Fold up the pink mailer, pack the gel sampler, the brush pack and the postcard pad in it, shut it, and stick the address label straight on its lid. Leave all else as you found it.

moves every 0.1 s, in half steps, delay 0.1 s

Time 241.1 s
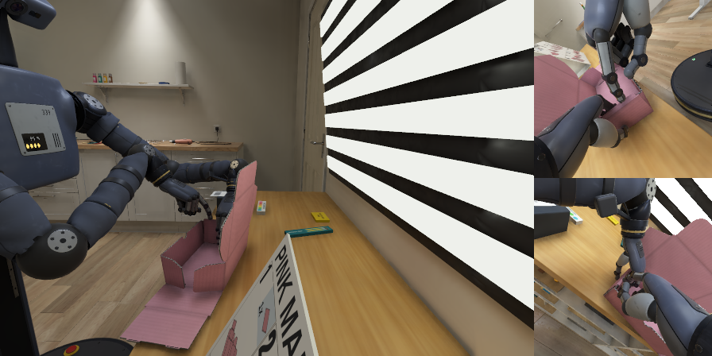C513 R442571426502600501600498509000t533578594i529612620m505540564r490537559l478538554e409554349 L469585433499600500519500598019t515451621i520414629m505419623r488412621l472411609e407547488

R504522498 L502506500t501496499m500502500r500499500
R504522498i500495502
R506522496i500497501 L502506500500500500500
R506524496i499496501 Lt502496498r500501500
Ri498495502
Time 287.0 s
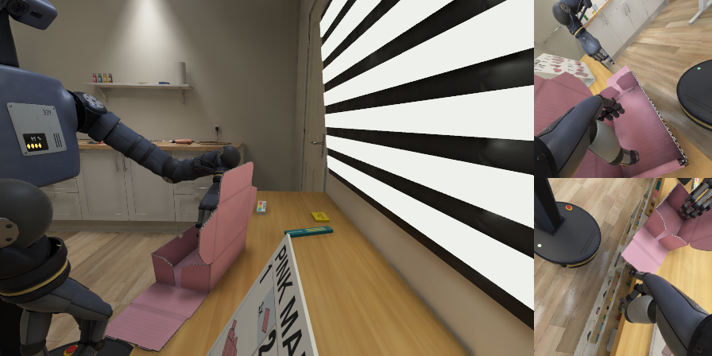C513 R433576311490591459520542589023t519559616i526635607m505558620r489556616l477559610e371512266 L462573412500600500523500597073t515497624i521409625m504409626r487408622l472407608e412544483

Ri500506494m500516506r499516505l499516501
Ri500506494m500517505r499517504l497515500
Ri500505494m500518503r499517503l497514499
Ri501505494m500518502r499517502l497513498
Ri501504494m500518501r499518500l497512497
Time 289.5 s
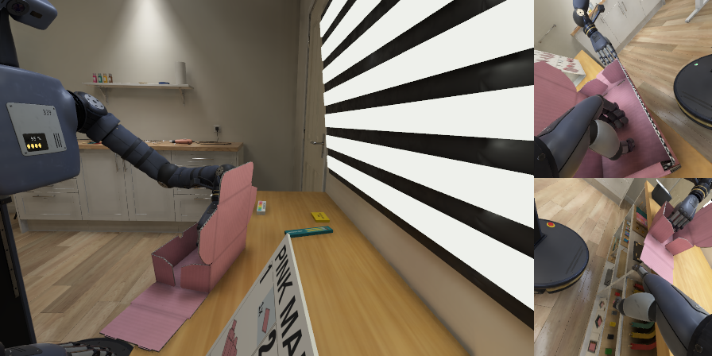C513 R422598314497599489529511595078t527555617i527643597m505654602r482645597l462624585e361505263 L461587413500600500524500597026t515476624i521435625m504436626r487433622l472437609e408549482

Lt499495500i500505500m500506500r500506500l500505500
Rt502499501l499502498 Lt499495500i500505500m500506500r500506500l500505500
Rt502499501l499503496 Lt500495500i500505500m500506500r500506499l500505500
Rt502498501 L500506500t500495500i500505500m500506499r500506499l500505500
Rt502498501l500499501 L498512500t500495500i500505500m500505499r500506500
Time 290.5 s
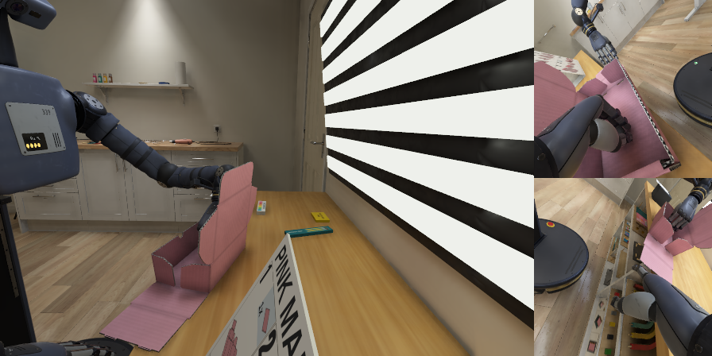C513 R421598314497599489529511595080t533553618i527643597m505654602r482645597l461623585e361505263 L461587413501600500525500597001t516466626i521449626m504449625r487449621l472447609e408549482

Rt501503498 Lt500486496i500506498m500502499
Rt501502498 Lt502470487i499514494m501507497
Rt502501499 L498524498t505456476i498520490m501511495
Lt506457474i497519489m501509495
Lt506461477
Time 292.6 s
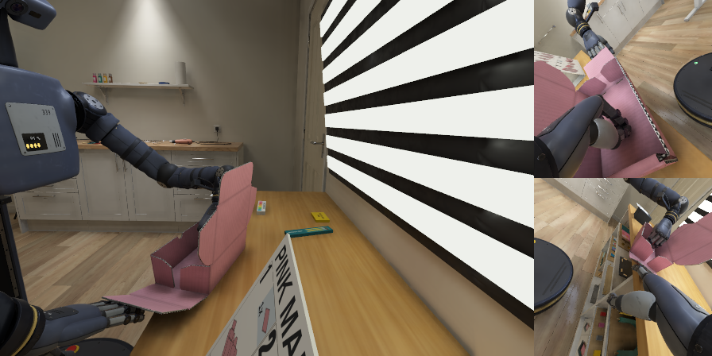C513 R430590328502600508528492596079t542554616i527643597m504653603r482645597l461623585e364511264 L461588413501600500525500597000t515457623i521452625m507453623r487449621l472447609e408549482

R522492524518500497500m500506493e508512505
R520494525518500495500t502499500m500506493r499501499
R520494525518502495500t502498500i500501499m500506493r499502498
R520496529518502495500m499506493r499501499
R520496529518500495500t502499500m498506493
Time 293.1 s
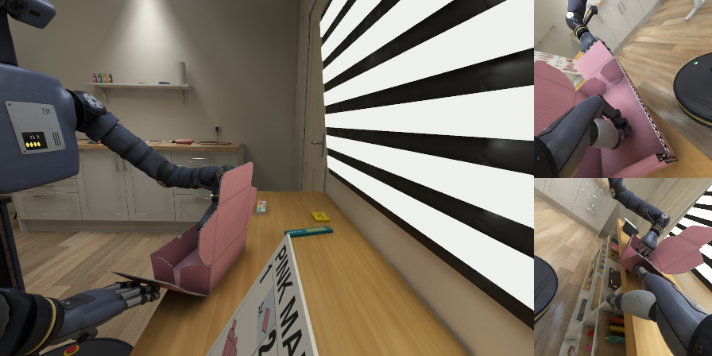C513 R435587337508597525528474592078t545553615i527644596m505649607r482645597l461623585e366517266 L461588413501600500525500597000t515457623i521452625m507453623r487449621l472447609e408548482

R520494531518500497500t501501500i500500501m497506493r500499501
R520494531516500497500t501501500m497505493
R520496533516500497500t502500500m497505493
R520496533516500495500m499505492
R518496533514500495500i500500499m500505492
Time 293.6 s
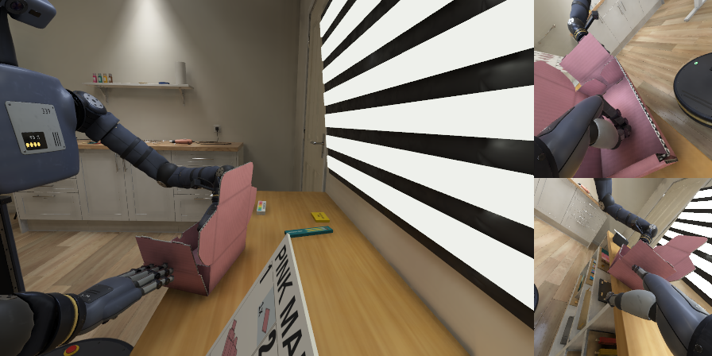C513 R440585346511591540526459587081t547553616i527644597m502655600r482645598l461623585e367525270 L461588413501600500525500597000t515457623i521452625m507453623r487449621l472447609e408548482

R514496533512500497500t502500500m503505493
R512496531508500499500t502500499i500500499m505505492
R512496529506500500500t501501499m506505492
R510496527504500500500t502500499m504504493
R510496525504500500500t501502498m501505492
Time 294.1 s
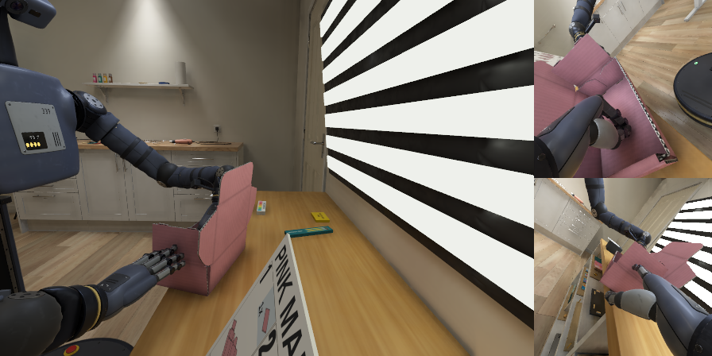C513 R444583354514587547525451583083t550553615i527644596m508659594r482645598l461623585e370531273 L461588413501600500525500597000t515457623i521452625m507453623r487449621l472447609e408548482

R507498516t501502498m497504493
Rt501502498m493502496
Rt501502498m490498503
Rm488495506
Rt504504497i499496506m494491513r501496504l502498503
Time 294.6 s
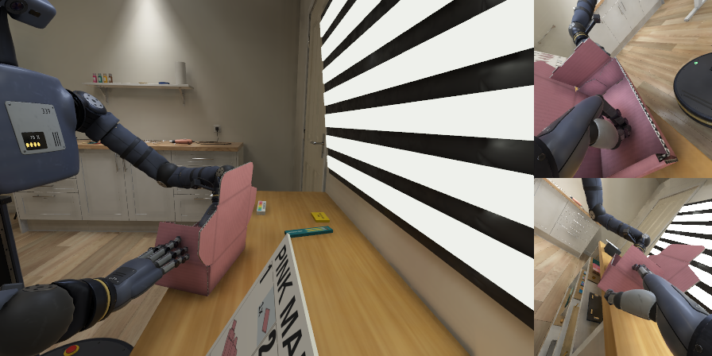C513 R444582357514586549525449583082t552555612i527644596m504661591r482645598l461623585e370532274 L461588413501600500525500597000t515457623i521452625m507453623r487449621l472447609e408548482

Rt502500500m499488516
Rt502499500
Rt503497501
Rt503497501i500500499
Rt503497501l500500499
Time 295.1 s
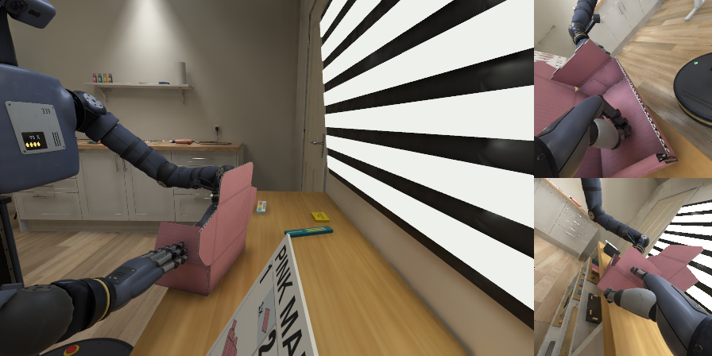C513 R444582357515586549525449582075t555556611i526639602m499654602r483641601l463621588e370532274 L461588413501600500525500597000t515457623i521452625m507453623r487449621l472447609e408548482

Rt503497501i500502498
Rt502498500i500504496l499501499
Rt502499499l499503497
Rt501501499i500501499
Rt500503498i500499501l500501499
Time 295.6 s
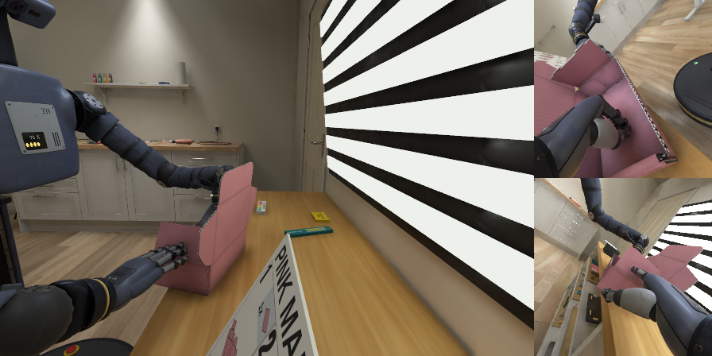C513 R444582357515586550525448582079t559552612i526641600m499653602r483641601l463621588e370532274 L461588413501600500525500597000t515457623i521452625m507453623r487449621l472447609e408548482

hold
Rt501502498i500499501
Rt501502498
Rt501502498
hold
Rt501501499
Rt502500499
hold
Rt502499500
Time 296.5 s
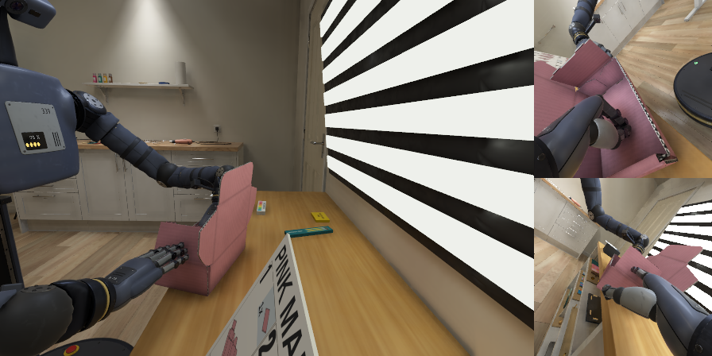C513 R444582357515586550525448582075t563557607i526640601m499653602r483641601l463622587e370532274 L461588413501600500525500597000t515457623i521452625m507453623r487449621l472447609e408548482

Rt502499500
Rt503499500
Rt503498500
hold
Rt503499499
Rt502500499
Rt501501499
Rt501502498
Rt503504496
Rt508485501
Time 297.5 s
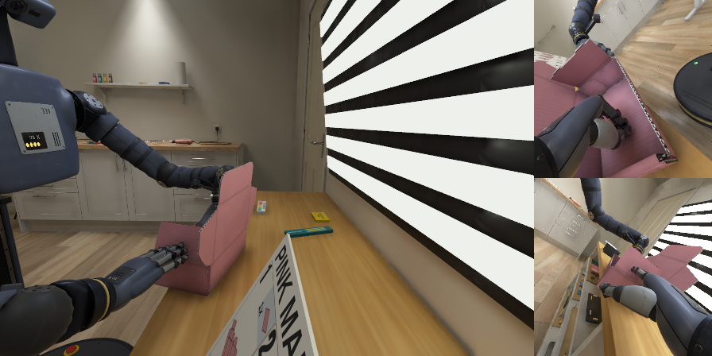C513 R444582357515586550525448582075t569557605i526640601m499653602r483641601l463622587e370532274 L461588413501600500525500597000t515457623i521452625m507453623r487449621l472447609e408548482

Rt509484501
Rt508485501
Rt504490500
hold
Rt501496500
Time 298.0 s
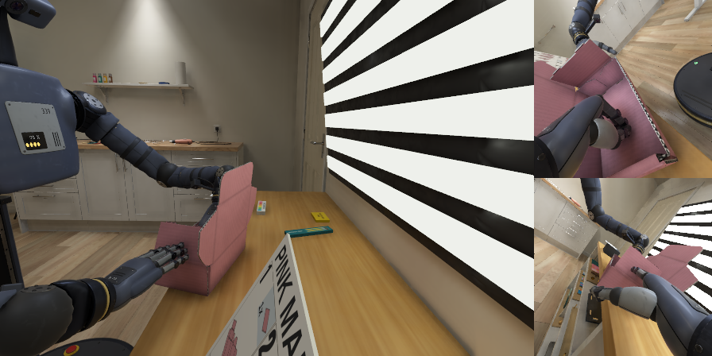C513 R444582357515586550525448582092t578539606i526640601m499653602r483641601l463622587e370532274 L461588413501600500525500597000t515457623i521452625m507453623r487449621l472447609e408548482

Rt500498500
Rt500499501
hold
Rt499500501
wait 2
Rt502500499
Rt497490505i499498502m500495506
Rt483467512i498496503m502492507r501498501
Rt457444510i496494503m504485508r503495502l502501499
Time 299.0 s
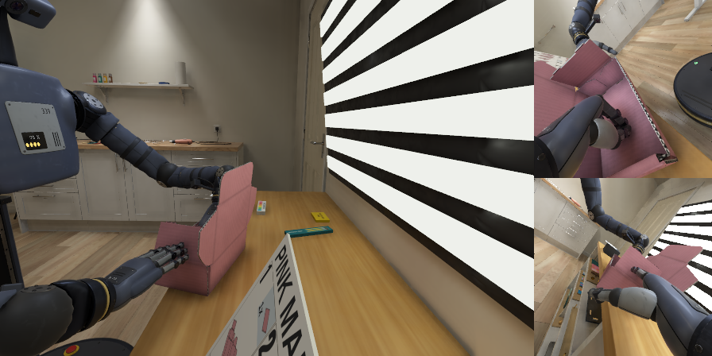C513 R444582357515586550525448582096t579534607i526640602m499653603r483641601l463622587e370532274 L461588413501600500525500597000t515457623i521452625m507453623r487449621l472447609e408548482

Rt444442498i496493504m504476508r504492503l505502497
Rt454457488i497494502m504481502r503496500l506503497
Rt476478488m502492498r502497500 Lt506462477
Rm502499495r501498500
R504502500498500500500t496499496
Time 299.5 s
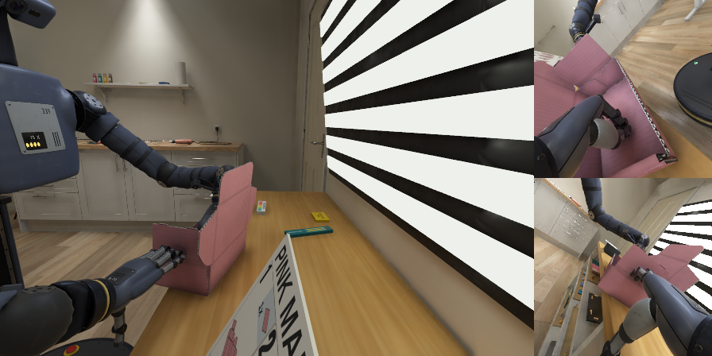C513 R444583357514586549525449582096t517464609i521630607m503631609r487633604l469624584e370532274 L461588413501600500525500597000t515457623i521452625m507453623r487449621l472447609e408548482

hold
Rt498500499
Rt489505505m500500501
Rt487517512
Rt488527514
